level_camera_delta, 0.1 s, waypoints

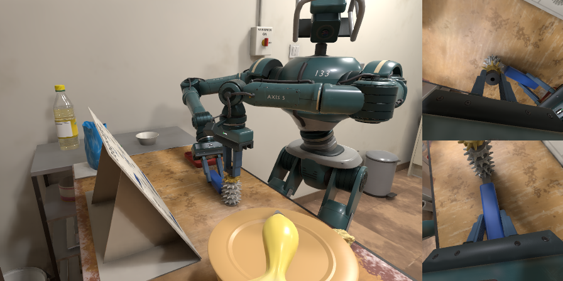R 12 397 800, 21 77 -61, -94 0 -33, 34. L 56 310 675, 0 100 0, -56 0 83, 28. Base. Camera 414, 0 32 95, 100 0 0

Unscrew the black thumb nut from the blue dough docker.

R500500500500500500466 L499499500500425500472 B500500500
